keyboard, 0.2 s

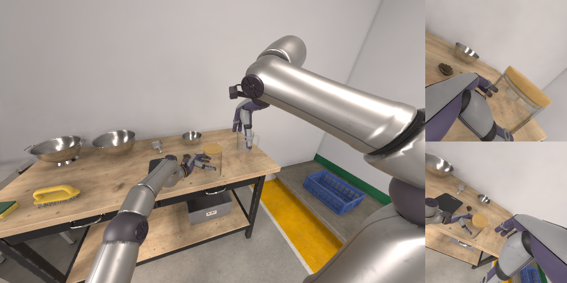R 103 219 434, 0 100 -1, -13 1 99, 106, tips 16 -12 136, 28 115 137, 6 116 138, -18 116 134. L -8 486 632, 94 27 20, 21 0 -98, 93, tips 17 1 137, 28 -109 139, 6 -107 138, -17 -105 134. Camera 571, 0 49 87, 100 0 0

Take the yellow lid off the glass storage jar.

R> a16 f19 w34 q3 L> x15
